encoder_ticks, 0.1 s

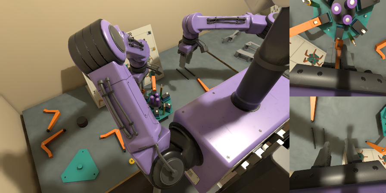R joints 101 58 86 118 -46 -111 83, 441 -197 153, 1 2 -100, -22 97 2, 36. L joints 144 8 35 109 -18 -59 95, 442 74 126, -1 1 -100, -49 87 1, 15. Torso joints 697. Base. Camera -47 360 745, 54 -35 -77, -56 -83 -2
3201,2706,3027,3388,1525,786,2992,36,3690,2141,2450,3287,1838,1379,3129,15,697,0,0,2048

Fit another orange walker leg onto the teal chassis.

3206,2697,3020,3388,1529,773,2998,36,3682,2135,2441,3295,1821,1410,3126,7,697,0,0,2048
